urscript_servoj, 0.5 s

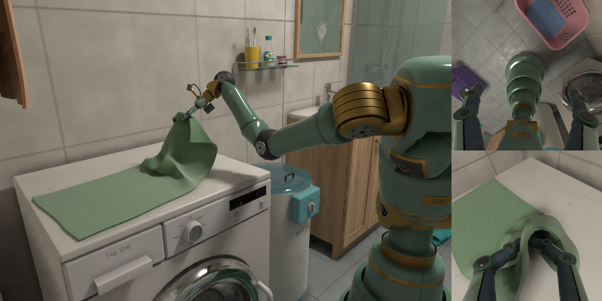R joints 138 144 -27 79 -136 100 -122, -232 -603 1009, 20 -77 -61, -98 -18 -9, 1, tips 0 -7 95, 0 5 94. L joints 100 18 -69 102 -82 111 -4, 358 -4 1022, 0 0 -100, 0 -100 0, 83, tips 0 50 96, 0 -49 97. Torso joints 312. Camera 711 -394 1204, -95 -8 -30, -7 100 -3
servoj([2.4063, 2.5146, -0.4724, 1.3708, -2.3725, 1.7449, -2.1222]) # right
rq_move(251) # right
set_thumb([0.000, -0.007, 0.095]) # right
set_index([0.000, 0.005, 0.094]) # right
servoj([1.7411, 0.3125, -1.2012, 1.7716, -1.4293, 1.9385, -0.0742]) # left
rq_move(0) # left
set_thumb([0.000, 0.050, 0.096]) # left
set_index([0.000, -0.049, 0.097]) # left
set_torso([0.312])

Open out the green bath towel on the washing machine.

servoj([2.4828, 2.5116, -0.4108, 1.3369, -2.4477, 1.7447, -2.2559]) # right
rq_move(255) # right
set_thumb([0.000, 0.016, 0.077]) # right
set_index([0.000, -0.025, 0.067]) # right
servoj([1.7436, 0.3123, -1.1996, 1.7709, -1.4272, 1.9402, -0.0738]) # left
set_torso([0.311])
